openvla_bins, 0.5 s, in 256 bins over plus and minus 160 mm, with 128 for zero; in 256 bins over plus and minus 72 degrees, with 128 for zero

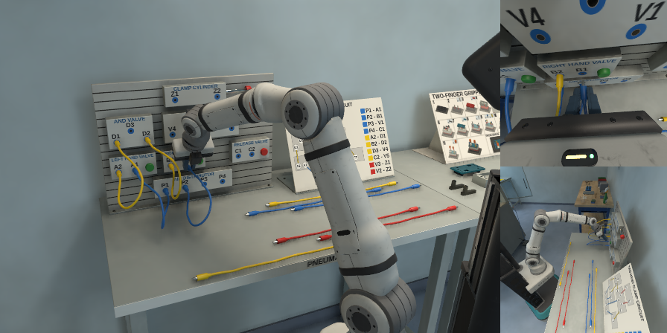R -185 -4 1242, -23 51 83, 93 -14 35, 13. Base. Camera 606, 0 -93 -37

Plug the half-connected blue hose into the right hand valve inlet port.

122 123 140 128 128 128 1 128 128 128
